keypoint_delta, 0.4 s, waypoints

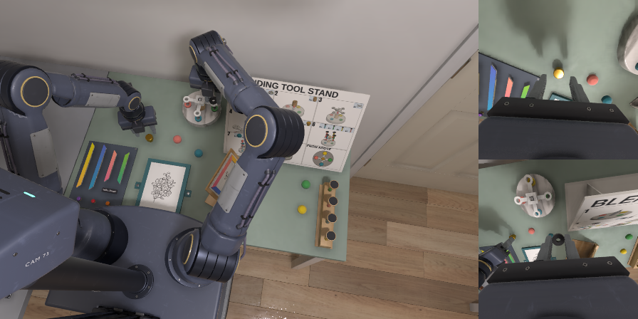R -75 876 547, 0 100 -1, 98 0 -20, 24. L -319 1037 516, 0 100 0, 98 0 19, 46. Base. Camera 1105, 0 93 37, 100 0 0

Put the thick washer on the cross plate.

R453517569505501498496501501 L500500500 B500500500
